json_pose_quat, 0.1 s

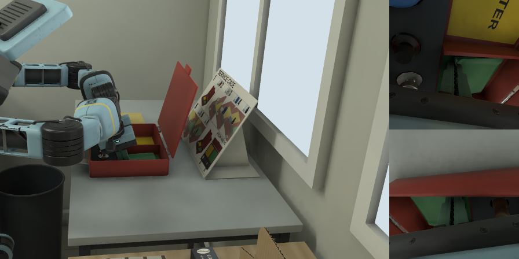R 549 -76 868, 30 16 -94, -95 -1 -31, 3. L 547 10 868, 31 -15 -94, 95 1 31, 3. Base. Camera 440 -1477 1533, 21 91 -36, 98 -20 7
{"right": {"position": [0.549, -0.076, 0.868], "rotation": [0.165, -0.710, 0.683, -0.054], "gripper": 0.003}, "left": {"position": [0.547, 0.010, 0.868], "rotation": [0.165, 0.699, 0.693, 0.057], "gripper": 0.003}, "base": [0.000, 0.000, 0.000]}

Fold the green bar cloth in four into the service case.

{"right": {"rotation": [0.164, -0.710, 0.683, -0.053], "gripper": 0.018}, "left": {"rotation": [0.164, 0.700, 0.693, 0.057], "gripper": 0.017}}
